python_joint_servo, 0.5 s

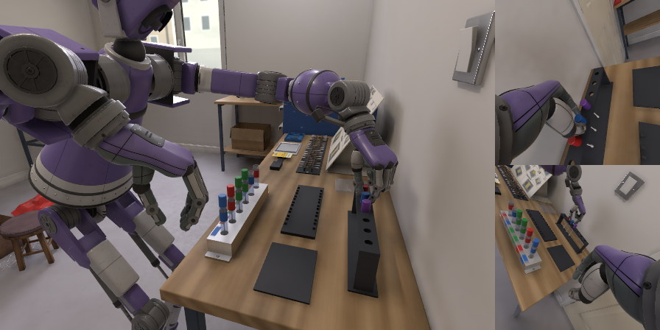R joints 97 101 -61 138 -88 54 -171, 376 -286 984, 0 0 -100, 87 50 0, 19, tips 15 30 125, 21 64 125, 4 64 125, -12 64 122. L joints 111 21 -81 66 84 -55 -6, 657 10 910, 0 0 -100, -65 76 0, 7, tips 15 -31 124, 16 -63 126, 7 -44 74, -10 -40 66. Torso joints 380. Base. Camera 588 -564 1190, -31 88 -37, 95 32 -2
right.servo_j([1.698, 1.771, -1.068, 2.404, -1.535, 0.945, -2.979])
right.gripper.move(0.019)
right.move_thumb(0.015, 0.030, 0.125)
right.move_index(0.021, 0.064, 0.125)
right.move_middle(0.004, 0.064, 0.125)
right.move_ring(-0.012, 0.064, 0.122)
left.servo_j([1.937, 0.374, -1.410, 1.159, 1.460, -0.959, -0.106])
left.gripper.move(0.007)
left.move_thumb(0.015, -0.031, 0.124)
left.move_index(0.016, -0.063, 0.126)
left.move_middle(0.007, -0.044, 0.074)
left.move_ring(-0.010, -0.040, 0.066)
torso.move(0.380)
base.move(0.000, 0.000, 0.000)

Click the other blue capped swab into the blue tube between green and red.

right.move_thumb(0.015, 0.029, 0.125)
left.servo_j([1.959, 0.376, -1.399, 1.166, 1.466, -0.985, -0.098])
left.gripper.move(0.000)
left.move_thumb(0.016, -0.042, 0.121)
left.move_index(0.017, -0.051, 0.123)
left.move_middle(0.007, -0.044, 0.072)
left.move_ring(-0.010, -0.040, 0.064)
